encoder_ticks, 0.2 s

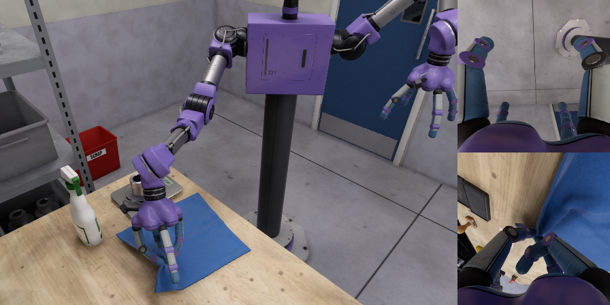R joints 61 13 38 43 -90 -103, 876 -390 56, 42 10 -90, -45 89 -11, 2, tips 0 -7 177, -25 0 113, 0 15 179, -140 0 160. L joints -1 137 118 -70 81 -93, 444 406 299, 0 0 -100, 0 -100 0, 195, tips 0 110 179, 110 0 179, 0 -110 179, -110 0 179. Camera 1447 -177 816, -82 -4 -57, -5 100 0
2738,2195,2478,2539,1025,881,2,0,-7,177,-25,0,113,0,15,179,-140,0,160,2031,3611,3387,1252,2973,984,195,0,110,179,110,0,179,0,-110,179,-110,0,179

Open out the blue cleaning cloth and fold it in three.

2753,2154,2498,2481,909,934,0,0,2,172,-25,0,113,0,5,173,-140,0,160,2032,3609,3387,1251,2974,985,195,0,110,179,110,0,179,0,-110,179,-110,0,179
